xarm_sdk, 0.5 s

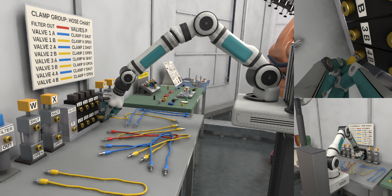R 758 244 55, 49 5 -87, 36 -92 15, 11, tips 0 -3 144, -20 7 93, 14 20 148, -6 12 149, 12 4 124. Base. Camera 122 1132 393, 40 -89 -22, -91 -42 1
arm.set_servo_cartesian([757.6, 243.8, 55.4, 170.1, -28.2, 25.9])
arm.set_gripper_position(62)
arm.move_thumb(0.0, -2.8, 144.5)
arm.move_index(-19.9, 6.8, 93.4)
arm.move_middle(13.8, 20.3, 148.1)
arm.move_ring(-6.4, 12.3, 148.8)
arm.move_little(12.2, 3.6, 124.5)
base.move(0.0, 0.0, 0.0)

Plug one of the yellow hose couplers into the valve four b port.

arm.set_servo_cartesian([753.5, 240.5, 56.0, 169.9, -28.3, 26.0])
arm.set_gripper_position(0)
arm.move_thumb(0.0, -5.1, 143.4)
arm.move_index(-20.0, 6.7, 93.9)
arm.move_middle(7.4, 7.7, 142.8)
arm.move_ring(1.5, 4.4, 143.7)
arm.move_little(12.7, 3.6, 124.0)
base.move(0.1, -0.1, 0.0)
